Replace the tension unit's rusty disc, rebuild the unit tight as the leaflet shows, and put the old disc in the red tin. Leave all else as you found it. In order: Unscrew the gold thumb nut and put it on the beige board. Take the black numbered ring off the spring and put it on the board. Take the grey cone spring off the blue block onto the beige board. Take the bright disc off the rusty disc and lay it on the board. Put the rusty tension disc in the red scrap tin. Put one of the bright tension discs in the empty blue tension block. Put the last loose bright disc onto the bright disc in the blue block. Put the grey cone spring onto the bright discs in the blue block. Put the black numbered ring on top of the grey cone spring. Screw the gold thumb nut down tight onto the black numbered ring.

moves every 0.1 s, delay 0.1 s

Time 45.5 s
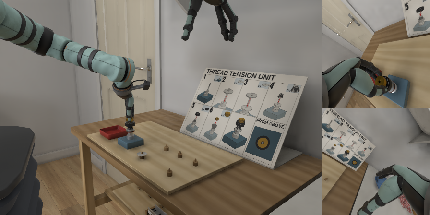C514 R522498388499600500594501534081t513490603i518589604m503589605e498436307 L469565471503600496501496400025t513482605i521445605m505444605e401499467

L499497499499550500500
L499497498499551500500t500502500i499494500
L500498498500551499500
L500498498499549499500
L500498499499545499500
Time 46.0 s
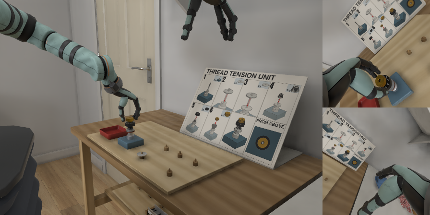C514 R522498388499600500594501534081t513490603i518589604m503589605e498436307 L469565471497600495419495441036t513486605i520437605m505437605e386488469

L500498499499539499500
L500497499499533499500
L500497500500529499500
L500497500500527499500
L500497499500527499500
